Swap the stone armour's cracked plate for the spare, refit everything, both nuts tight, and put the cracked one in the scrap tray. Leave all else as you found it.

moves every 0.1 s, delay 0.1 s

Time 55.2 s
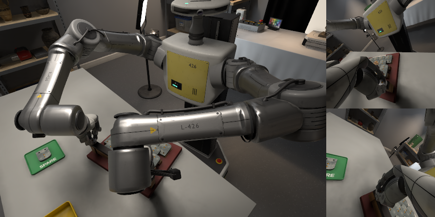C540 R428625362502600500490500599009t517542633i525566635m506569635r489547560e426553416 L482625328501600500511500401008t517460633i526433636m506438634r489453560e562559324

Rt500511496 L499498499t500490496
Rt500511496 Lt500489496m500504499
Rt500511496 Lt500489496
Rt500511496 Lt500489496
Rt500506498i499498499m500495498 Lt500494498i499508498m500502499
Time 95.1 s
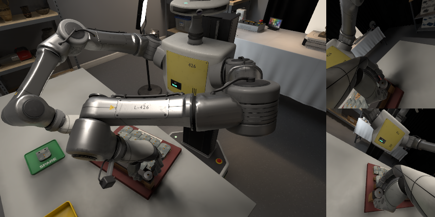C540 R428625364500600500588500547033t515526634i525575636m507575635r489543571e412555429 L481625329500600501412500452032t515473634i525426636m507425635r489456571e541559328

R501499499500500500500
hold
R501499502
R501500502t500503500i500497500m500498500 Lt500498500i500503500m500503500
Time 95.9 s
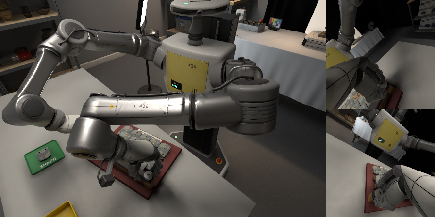C540 R429625363500600500588500547023t515531634i525570636m507570635r489543571e411555429 L482625328500600500412500452023t515470634i525430636m507430635r489456571e541559328

Ri500496500 Lt500497501i500501500m500504500
Rt500503499i500499499m500499499 Lt500499500i500502499m500501499
Rt501508498i500497499m500497498r500500498 Lt500494498i499504498m499503498r500500498
Rt501513496i499495498m499495497r500500497 Lt501492497i499506498m499504498r500500497
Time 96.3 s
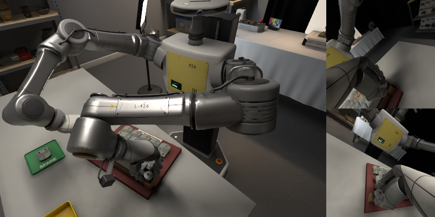C540 R429625363500600500588500547019t516532634i526567635m507568635r489543571e411555429 L482625329500600500412500452020t515468634i526432635m507432635r489456571e541559328

Rt501512497r500500497 Lt500492498r500500497
Rt501512497i499494498m500493498r500500497 Lt500492498i499506499m500505499r500500497
Rt500510498i499495499m500494499r500500497 Lt500492498r500500497
Rt500508498i500496499m500495499r500500497 Lt500492498r500500497
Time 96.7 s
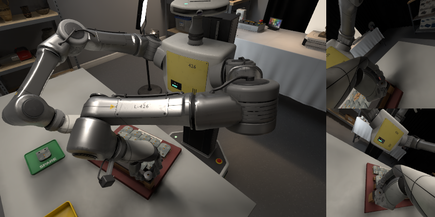C540 R429625363500600500588500547018t516533634i525566635m507568635r489543566e411555429 L482625329500600500412500452019t516467634i526432636m507433635r489456567e541559328

Rt500508498r500501497 Lt500492498m500504498r500500497
R501499501500495500500t500508498r500501497 L501499501500495500500t500492498r500499497
R501499501500483500500t500508498r500501497 L501499500500483500500t500492498r500499497
R502499501500473500500t500508498e516505478 L501499500500473500500t500492498r500499497e505500498
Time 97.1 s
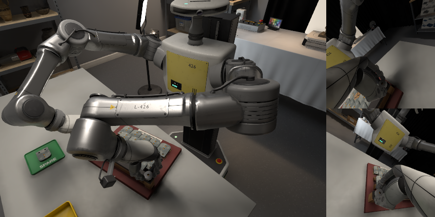C540 R429625363500600499583500556018t516533634i526566635m507568636r489545563e413556427 L482625329500600500417500444018t516467634i526432636m507433635r489455563e542559328

R502499500500468500500t500509497m500495498r500501498e519504477 L501499500500468500500t500492498r500499498e509499497
R502499500500467500500t500511497i499496499e520504478 L502499500499468500500t500490497i499506498e512499496
R502500501500467501500t501512497m500494498r500502499 L502499500500467501500t500489497i499507498m500505498r500498499e516500496
R502500501500467501500t501512497i499495499 L502499501500467501500t500488497e518498496
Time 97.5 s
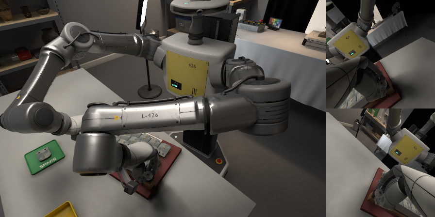C540 R428625363501600499550500587018t516533634i526566635m507567635r489546561e420556420 L482625328501600499451500413018t516467634i526433636m507433635r489454561e547557327

R502500501500467500500t501513497 L502499501500467501500t500488497e520498496
R501500501500468500500t501513497 L501499501500468500500t500488497e521498496
R502500501500467501500t501512496m500494497 L501499501500468500500t500488496e526505493
R502500501500467501500t501513496 L501499501500468501500t500488496
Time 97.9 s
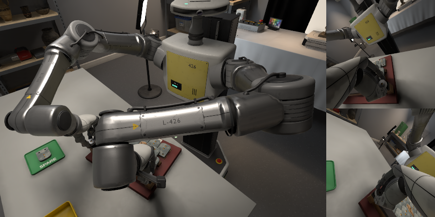C540 R428625363501600499506501600017t516533634i526565635m507567635r489547560e425552417 L482625328502600499495499400018t516467634i526433635m507433635r489453560e557556325

R502500501501467500500t501512496 L502499501500467501500t500488496
R502500502501467500500t500512497 L502499501499467501500t500488497e532505497
R502500502500467500500t500512497 L501499501499467500500t500488497e531503498
R502500502500467500500t500512497 L502499501500467501500t500488497e528496502
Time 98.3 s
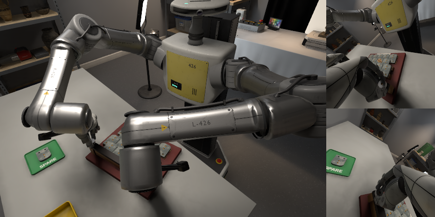C540 R428625362501600501460500592017t516533634i526566635m507567635r489547560e429547417 L483625328502600499541498409017t516467634i526433635m507433635r489453560e571557324

R502500502500467500500t501512497 L501499502500468501500t500489497e526489505
R502500502500467500500t500512497 L502499502499468501500t500489497e524487507
R502499502500467500500t500512497 L502499502499467500500t500489497e522484509
R502499503500467500500t500512497 L502499502499467501500t500489497e519481511
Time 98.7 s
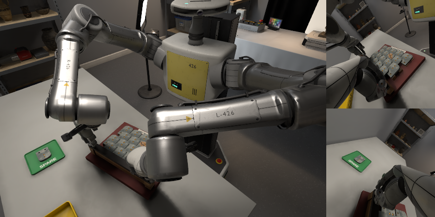C540 R428625362501600501423500564017t516534634i526566636m507568635r489547560e429541421 L483625328502600499577498437017t516467634i526433635m507433635r489453560e581550327

R502500503500468499500t500511497 L502499502499468501500t499489497e514477513
R502500503500468499500t500511497 L502499502499468501500t499489497e507471517
R501500503500467499500t500511497i498494498 L501500502499467500500t499489497
R501500504499468500500t500511497 L501500502499469500500t499490497i498507498e490461524
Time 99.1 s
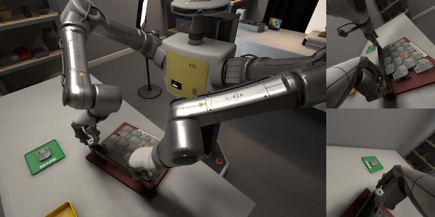C540 R429625361501600502403500523017t516534634i526566636m507568635r489547560e426536428 L483625328502600500598498478017t516466634i526433636m507433635r489453560e585538335

R501500504499473500500t500511497 L501499502499473500500t499490497e483461525
R501500503500477500500t500511497 L501499502499477500500t499489497e481467524
R501500503500478499500t500511497i499493498 L502500503499478500500t499489497e495489508
R501500504500473499500t500511497 L501501504499475500500t499489497e514521486
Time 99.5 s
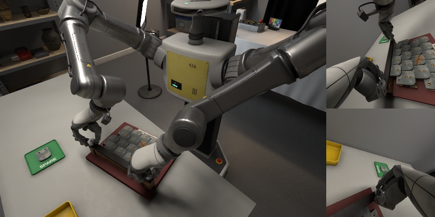C540 R429625361500600502401501488018t516534634i526567636m507568635r489547560e422534434 L484625328502600500599498514017t516466634i526433636m507433635r489453560e581526343

R501500503500469500500t500511497 L501500502499470500500t499490497e520539474
R500500503500468500500t500511497e482501525 L501499501499467501500t499490497e511536476
R500500504500468499500t500510497e480503525 L501500502499467501500t499490497
R499500504500467499500t500511497e478507527 L500500502499467500500t499490497
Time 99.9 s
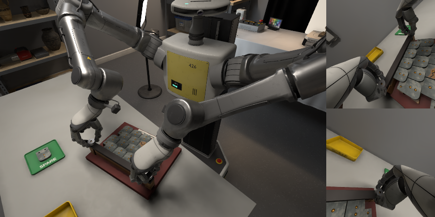C540 R430625362499600502416501446017t516534634i526567636m507568635r489547560e415533444 L484625329501600500584499555017t516466634i526433636m507433635r489453560e586538335

R499500504500467499500t500511497e476511527 L500500502500468500500t499490497
R500500503500467499500t500510497e476514526 L500499502500468500500t498490497
R500500503500467499500t500510497e477516525 L500500502499468499500t498490497
R500500503499467499500t500510497 L500500502499467499500t498490497
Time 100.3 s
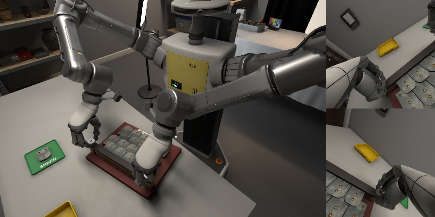C540 R430625362499600503449502414017t516534634i526567636m507568635r489547560e406537455 L483625329501600501550499586017t516466634i526433636m507433635r489453560e576535336

R500500503499467499500t500510497 L500499502499467499500t498489497
R500500502500468499500t500510497 L500499502500467499500t498490497
R500500502500471499500t500510497m499492497 L500499502500471499500t498489497i499507498
R500499502499483499500t500510497 L500498502500483499500t498489497
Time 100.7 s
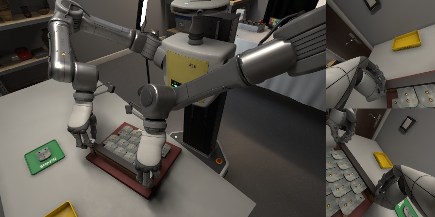C540 R430625362498600502491502400017t516534634i526567636m507568635r489547560e398546463 L483625329500600501507499600017t516467634i526433636m507433635r489453560e562531339

R500498502499494499500t500510497 L500497502t498489497
Rt500511497 L501496501t498490497
R500497501t500511497 L501496501t498490497
Rt500511497 Lt498489497
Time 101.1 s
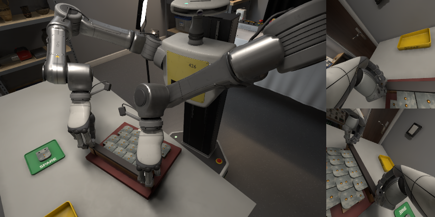C540 R430625363499600501496501400017t516534634i526567636m507568635r489547560e397548464 L483625329501600501502499600017t516467634i526433636m507433635r489453560e561530340

Rt500511497 Lt498489497
Rt500511497 Lt498489497
Rt500511497 Lt498489497
Rt500507498i499496498m500495498 Lt498493498i499505499m500503499
Rt500502500i500499500m500499500 Lt500498500i500501500m500501500
Rt500499500i500501500m500501500 Lt500501500i500499500m500499500
hold
Rt500499500i500501500m500501500 Lt500501499i500499499m500499499
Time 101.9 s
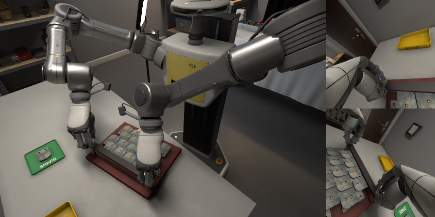C540 R430625363499600501496501400021t516532634i526568636m507570636r489547560e397548464 L483624329501600501502499600020t516468634i526432636m507431636r489453560e561530340

Rt500499500 Lt500501500
R501499501t499496500i500503500m500504500 Lt499504500i500496500m500497500
Rt499495500i499508500m500505500r500498504 Lt499505500i499493500m500494500r500502504
Ri499506500r500499506 Li499495500r500503507
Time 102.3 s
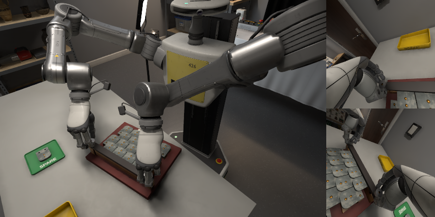C540 R430624363499600501496501400028t515529634i526572636m507573635r489546561e397548464 L483624329501600501502499600027t515471634i526428636m507428635r489454561e561530340

Rr500499506 Lt500502500m500497500r500503507
Rr500499506 Lr500501506
Ri500499500 Lr500500504
Rr500498504 Lr500500503
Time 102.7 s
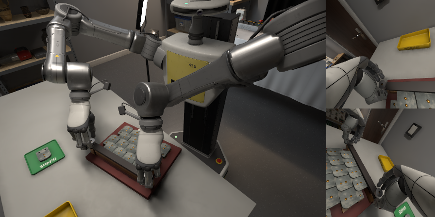C540 R430624363499600501496501400032t515527634i525575636m507575636r489544569e397548464 L483624329501600501502499600032t515473634i525425635m507425635r489456570e561530340

Rr500499502
hold
hold
R502499501501518500500 L501499501500518500500e516504495
R502499501501537500500 L502500501500537500500e537511489
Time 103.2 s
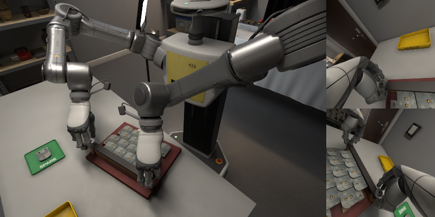C540 R430625363500600502488502401032t515527634i525575636m507575636r489543571e398546463 L482624329502600501511499599032t515473634i525425635m507425635r489456571e563530339

R504498500500546501500 L505500500500547500500e549518486
R503498499500548502500 L504500500501548501500e550521487
R501499499500549502500 L502500500501549501500e545520491
R499500500500549502500 L500499500501549501500e537514495
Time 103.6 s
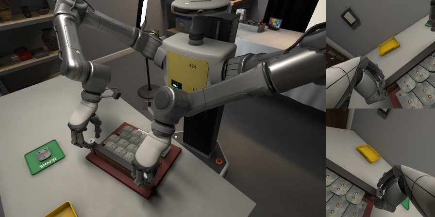C540 R430624362501600502429502430032t515527634i525575636m507575636r489543571e411534450 L484624329503600500571498571032t515473634i525425635m507425635r489456571e582537335

R500500500500547502500 L501499500501546501500e527511497
R501499501501544502500 L501499500502543501500e515507499
R501499501501540501500 L500499500501540501500e503501501
R500500501501537501500 L498498500501537501500e499507496
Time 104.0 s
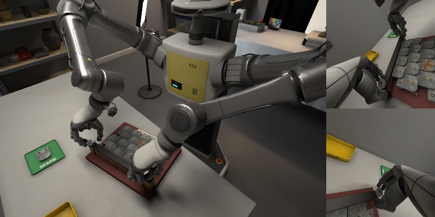C540 R430625362501600501401501485032t515527634i525575636m507575636r489543571e422532436 L484625328503600500599497516032t515473634i525425635m507425635r489456571e589539335

R499500501500535501500 L498498501500534501500e499523486
R500501500500537501500 L499500501501537500500e499542477
R500501500501543500500 L500500500501543500500e490546475
R500501500501547500500 L500499501502548500500e479540478
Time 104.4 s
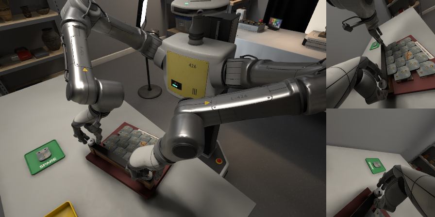C540 R429625362501600501408501539032t515527634i525575636m507575636r489543571e429536426 L484625327502600498593498463032t515473634i525425635m507425635r489456571e589552328

R499500501500549500500 L499498502502549500500e468531482
R498500502500549500500 L499499503501549499500e459526486
R498500502500549500500 L499499503501549499500e454523489
R499501502500548500500 L500500502501549499500e450519493
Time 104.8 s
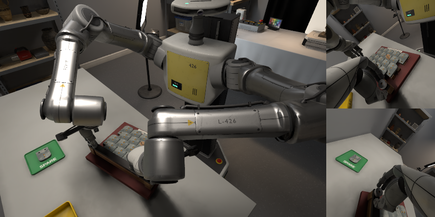C540 R429625362501600500455500589032t515527634i525575636m507575636r489543571e430545418 L483625328500600499547499412032t515473634i525425635m507425635r489456571e575563322

R500500502500548500500 L500500501501549498500e449516496
R500501502500548500500 L500500501500549498500e449514500
R499500502500549500500 L499500501499549498500e450507504
R498501503500549499500 L499501501499549499500e453504507
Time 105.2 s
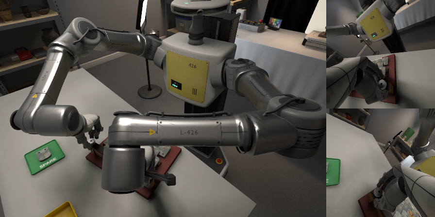C540 R429625362500600500522500598032t515527634i525575636m507575636r489543571e425553417 L482625328499600500479500402032t515473634i525425635m507425635r489456571e557567322

R498500502499549499500 L499500501499549498500e458504508
R499501502499549499500 L500500502499549498500e463497510
R500499502499549500500 L500499501499549499500e468482515
R500499503499537499500 L501498501499537499500e477479514
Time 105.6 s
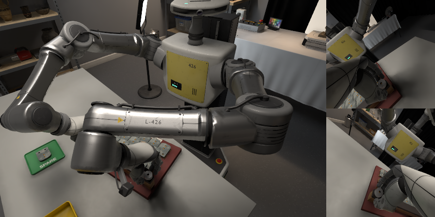C540 R429626363499600500580501561032t515527634i525575636m507575636r489543571e415555425 L482625328499600501421500439032t515473634i525425635m507425635r489456571e544564325

R500499503499518499500 L501498501498518498500e486489508
L502499500498505499500e493497503
R501500499 L502500499
hold
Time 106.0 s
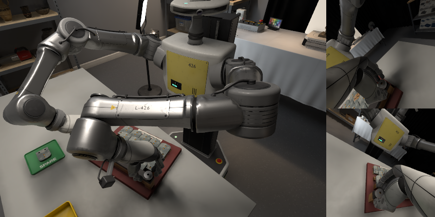C540 R429626363499600500588501547032t515527634i525575636m507575636r489543571e412554429 L482625328500600500412500452032t515473634i525425635m507425635r489456571e541560327

hold
hold
hold
R500499502
hold
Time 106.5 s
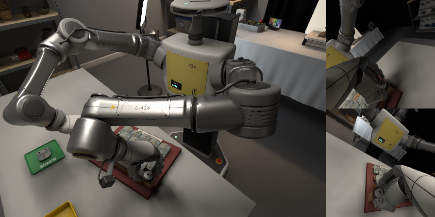C540 R429626363500600499588501547032t515527634i525575636m507575636r489543571e412554429 L482625328500600500412500452032t515473634i525425635m507425635r489456571e541560328

hold
Ri500498500m500499500 Lt500501500
Rt501504500i500495500m500496500 Lt500498500i500504500m500504500
Rt501505500i500493500m500495500 Lt501494500i500505500m500507500
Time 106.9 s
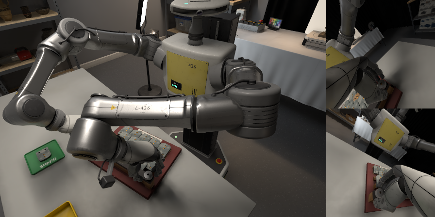C540 R429625364500600499588501547030t515527634i525572636m507574636r489543571e412554429 L482625328500600500412500452031t515473634i525426635m507426635r489456571e541560328

Ri500493500m500495500 Lt501491501i500505500m500505500
Rt501504500m500494499 Lt500497501i500505500m500505500
Rt501504500m500495500 Li500505500m500505500
Rt500499500i500497499m500499500 Lt500497498i500501499m500502499
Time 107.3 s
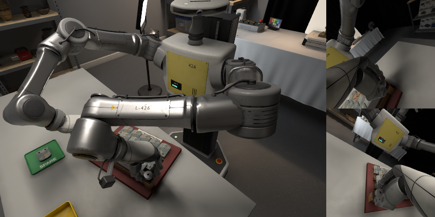C540 R429625364500600499588501547020t515532634i525567636m507568636r489543571e412554429 L482625328500600500412500452020t515469635i526433636m507432636r489456571e541560328

Rt500504499i500495499m500498499r500500499 Lt501491497i500502499m500503498r500500498
Rt501509497i499493497m500496497r500500497 Lt501486496i499504498m500505497r500500497
Rt501513496i499492497m500494497 Lt501488497r500500497
Rt501510497i499493498r500500497 Lt501491498i499504499r500500497
R501499501t500508498i499494499m500495499r500500497 Lt500493498i500503499r500500497
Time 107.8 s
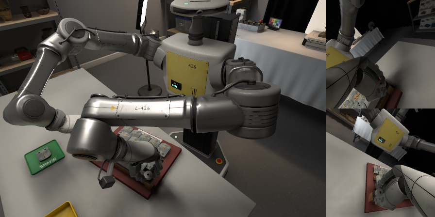C540 R429626363500600499588501547017t516533634i526565635m507568635r489543568e412554429 L482625328500600500412500452018t516466634i525433635m507431635r489456568e541560328

Rt500508498r500500497 Lt500493498r500500497
Rt500508498r500500497 Lt500493498r500500497
Rt500509498i499494498r500501497 Lt500492498m500504499r500499497
hold
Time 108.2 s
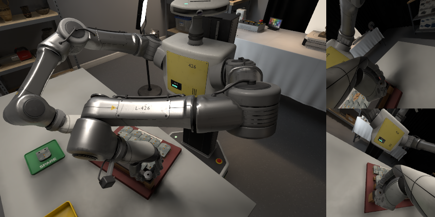C540 R429626364500600499588501547018t516533634i526565636m507568635r490543565e412554429 L482625328500600500412500452018t516467634i526433635m507432635r489456564e541560328

Rt501509498r500501497 Lt500492498r500499498
hold
Lt500492498r500499498
Rt501509498r500501499
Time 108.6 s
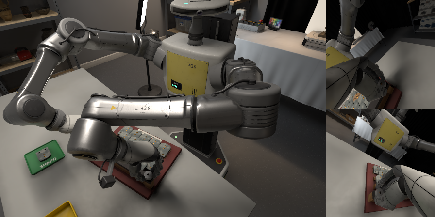C540 R429626364500600499588501547018t516533634i526565636m507568635r489545561e412554429 L482625328500600500412500452018t516467634i526433635m507431635r489455561e541560328

hold
hold
R500499501500488500500t501509497r499501499 L501499501500487500500e497492503
R500499501500475500500 L501499501500474500500e501490503
R501499500500468500500 L501499501500468500500e506494500
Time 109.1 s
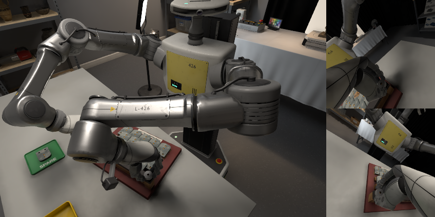C540 R428626363500600499579500561017t516533634i526565636m507568636r489546560e414555426 L482625328501600500422500437018t516467634i526433635m507431635r489454560e542557328

R502499500500467500500t501510497m500495497 L501499501500468500500t501491498m499506498r499499500
R501499500500467500500t501511497i498494498m500494497 L500499501500468500500t501490497
R501499501500467501500t501511498i498493498 L501499501499467501500t501491498
R502499501500467501500t501511498e519497485 L501499502499468501500t501493498i499502500m500505498
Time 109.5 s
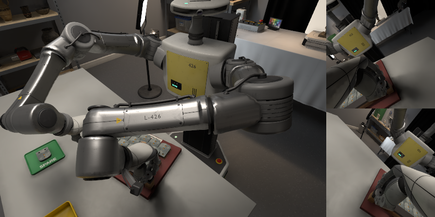C540 R428626363501600499543501590017t516533634i526565636m507568635r488546560e421555419 L482625328501600499458500409018t516466634i526433635m507431635r488453560e549557327

R502499501501467501500e519495487 L501499502500468501500t500493498
R502499501501467500500e517494490 L500499501500468501500t501492498e524502495
R502499501500467500500e514492493 L500499501500468501500t501492498e528508492
R502499501500467500500e512490496 L501499501500468501500e530509493
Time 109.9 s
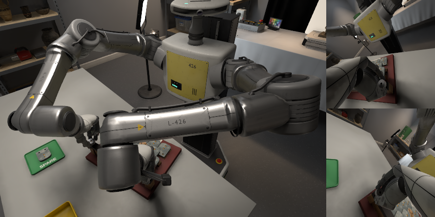C540 R428626363501600500498500600017t516533634i526565636m507568635r488546560e427551417 L482625328501600499503499400018t516467634i525433635m507432635r488453560e560556325

R502499501500467500500 L501499501500467501500
R503499501500467500500 L501499501500467500500
R503500502500467500500 L501499501500468500500t501490498i499504499m499506498
R503500502500467500500 L501499501500468501500t501489497e525488505
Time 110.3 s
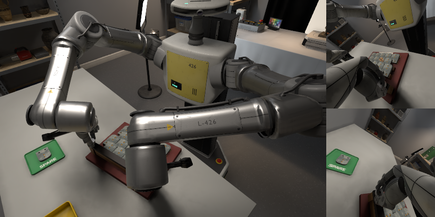C540 R428626362501600500453500588017t516533634i526565636m507568635r488546560e429545418 L483625328502600499548498412018t516467634i525433635m507432635r488453560e573555325

R502500502500468500500 L501499501499468501500t501489497e523485508
R502499502500467500500 L501499501499468501500t501489497e521483509
R502499502500467500500 L500499501499468501500t501489497m500507497e518482511
R502499502500467500500 L501499501499468501500t501490497i499505498e513477513
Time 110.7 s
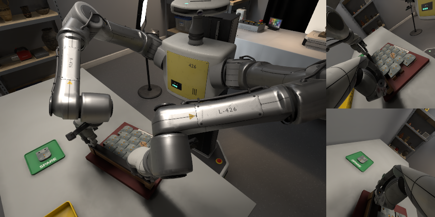C540 R428625362501600501418500558017t516534634i526566636m507568635r488546560e429539422 L483625328502600500582498443018t516466634i525432635m506432635r488453560e582548329

R502499503500467500500 L501499501499468500500t500490497e507472517
R502499503500467499500 L500499501499468500500t500490497e497463522
R502499503500469499500 L500499501499468500500t500490498e487456528
R502499503500474500500 L500499501499474500500t500490497e482459527
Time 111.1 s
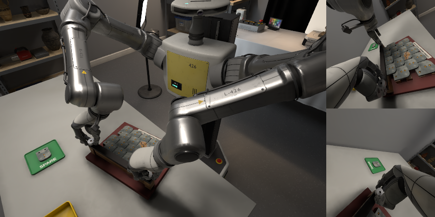C540 R429625362501600502401500516017t516534634i526566636m507568635r488546560e426535429 L483625328502600500599498486018t516466634i525432635m506432635r488453560e582533338

R501499503500480500500 L500499501499480500500t500490497m500506498e479466525
R501499502500483500500 L501499500499483500500t500489497e483476519
R501499502500483499500 L501499501499484500500t500489497e499496504
R501500502500478499500 L501500503500479500500t500490497i499505499e520526480
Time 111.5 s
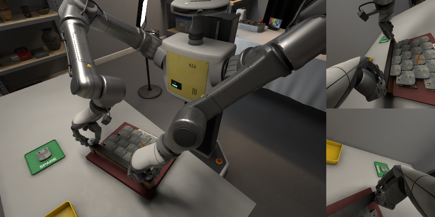C540 R429625362500600502401501489017t516534634i526566636m507568635r488546560e423533434 L483625328503600500599497512018t516466634i525432635m506432635r488453560e578523345

R501500502500472500500 L501500502499472500500t500490497e528543469
R501500503499469500500 L501499501499468501500t500490497e519543471
R501500503499468499500 L500499501499467501500t500491497e504531479
R500500503500467499500 L500499501499467501500t499491497
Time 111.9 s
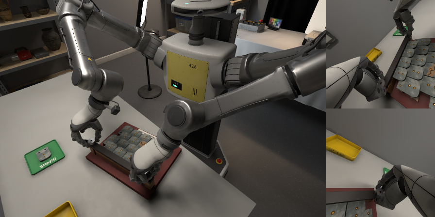C540 R430625362499600502414501449017t516534634i526566636m507568635r488546560e416533443 L484625329502600501586498551017t516466634i525432635m506432635r488453560e586537335

R500500503500467499500e478508526 L500499501499467500500t499491497
R500500503500467499500e478511527 L500499501499467500500t499490498
R500500503500467499500e477514526 L500499501500467499500t499490498
R500500503499467499500 L500499501500467499500t499490498
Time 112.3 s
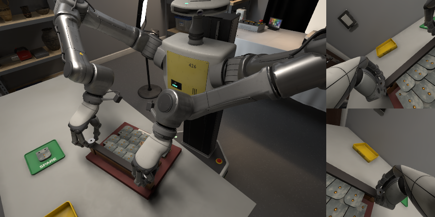C540 R430625362499600503446502416017t516534634i526566636m507568635r488546560e408536454 L483625329501600501553499585017t516466634i526432635m506432635r488453560e577536335

R500500503499468499500 L500499501499467499500t499490497
R499500503500468499500 L500499501499467499500t499490497e461489510
R499500502500469499500 L500499501499469499500t499490497e462489511
R499499502499479499500 L501499501499479499500t499490497e474493508
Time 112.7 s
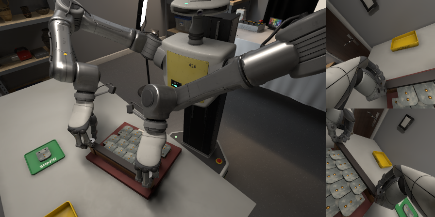C540 R430625363498600502489502401017t516534634i526566636m507569635r488546560e399545462 L483625329501600501510499599017t516466634i525433635m506433635r488453560e563531339

R499498502499491499500 L501498501t499490497
R500497502 L501497501t499490497
R500496502 L501497501t499490497
L501497501t499490497
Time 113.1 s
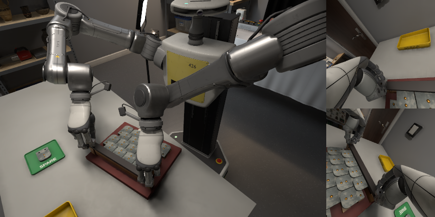C540 R430625363498600501497501400017t516534634i526566636m507569635r488546560e397547464 L483625329501600501503499600017t516466634i525433635m506432635r488453560e560530340

Lt499490497
L501497501t499490497
Lt499490497
Rt501508497i499492497m500495498 Lt499492498i499504499m500505498
Rt500503499i499497499m500498499 Lt500497499i500501499m500502499
Rt500499500i500501500m500501500 Lt500501500i500499500m500499500
